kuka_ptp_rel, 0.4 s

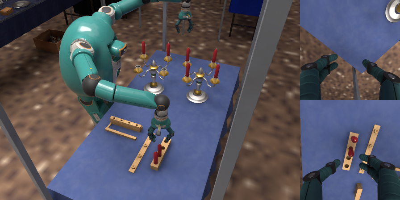R joints 73 83 -76 73 -79 77 4, 470 -524 925, 0 0 -100, -100 -1 0, 46, tips 0 -32 146, 12 31 147, -12 31 146. L joints 89 71 -71 71 -82 95 -137, 532 393 1048, 0 0 -100, -92 -39 0, 60, tips 0 39 145, 12 -38 147, -12 -38 147. Torso joints 487. Base. Camera 550 -1329 1883, -12 74 -66, 99 14 -2

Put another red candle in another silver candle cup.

R: PTP_REL {A1 -0.83, A2 -0.61, A3 -0.14, A4 -0.50, A5 -0.14, A6 -0.98, A7 -0.17}
R: GRIP(45.9)
L: GRIP(60.3)
